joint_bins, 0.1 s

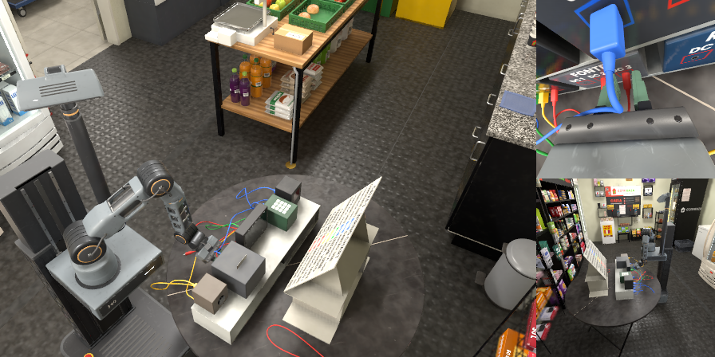R joints -69 54 121 -122 56 9, 335 354 69, 83 20 -52, 10 -97 -21, 22. Torso joints 520. Base. Camera 1055 -322 1535, -42 56 -72, 79 61 1

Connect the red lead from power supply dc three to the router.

118 125 131 144 130 125 70 128 128 128 128
